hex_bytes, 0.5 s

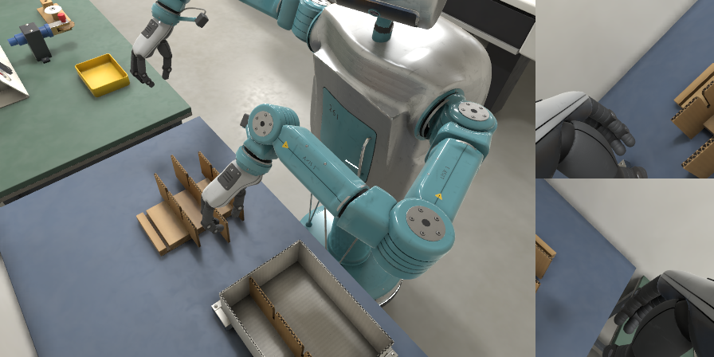R -267 597 815, 0 100 0, -80 0 -60, 25, tips 15 27 124, 21 67 125, 4 67 125. L -81 656 447, 1 100 -2, 81 1 59, 26, tips 15 -26 124, 21 -67 125, 4 -67 125. Base. Camera 811, 0 77 64, 100 0 0

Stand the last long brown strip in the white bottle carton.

800800800800800800BC1800800800800800800800800800D8E8658527E38287DCB94800800800800800800800800800800800800
